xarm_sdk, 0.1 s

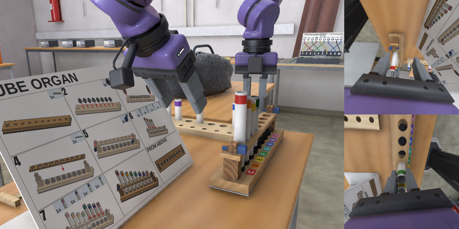R 344 -101 159, -1 1 -100, -96 -27 0, 24. L 380 180 216, -7 -57 -82, 99 -11 0, 62. Base. Camera 117 603 330, 54 -80 -27, -83 -55 -2
right.set_servo_cartesian([343.7, -100.7, 158.8, 179.8, 0.4, -74.2])
right.set_gripper_position(218)
left.set_servo_cartesian([380.0, 180.1, 216.1, -179.7, 35.0, 83.7])
left.set_gripper_position(557)
base.move(0.0, 0.0, 0.0)

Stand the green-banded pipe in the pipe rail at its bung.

right.set_servo_cartesian([344.2, -99.7, 156.7, 179.7, 0.4, -74.2])
right.set_gripper_position(1)
left.set_servo_cartesian([380.2, 180.1, 216.1, -179.7, 35.0, 83.8])
